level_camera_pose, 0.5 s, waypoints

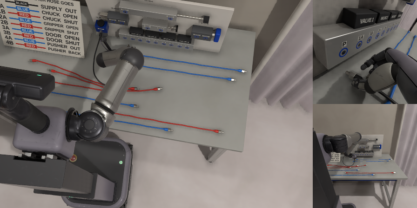R -165 1472 751, -1 82 58, 99 -5 10, 15, tips 13 20 104, 13 58 105, 5 37 62, -8 34 55. Base. Camera 2281, -2 95 30, 100 2 0
R459868438499582558599495510015t500500500i500500500m500500500r500500500 B500500500

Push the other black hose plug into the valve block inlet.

R458871438505582557600495499015
